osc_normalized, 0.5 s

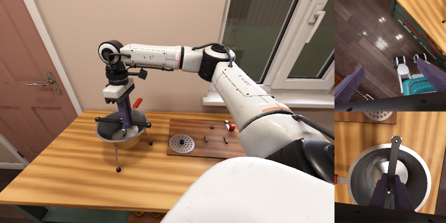R 521 -281 183, 0 0 -100, -51 86 0, 17. L 378 227 468, 0 0 -100, 0 -100 0, 128. Base. Head -50 34. Camera 127 -67 515, 54 -63 -56, -76 -65 0

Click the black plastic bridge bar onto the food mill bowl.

[-0.001, 0.003, -0.032, 0.000, 0.000, 0.000, 1.00, 0.000, 0.000, 0.000, 0.000, 0.000, 0.000, -1.00, 0.000, 0.000, 0.000, 0.000, 0.000]
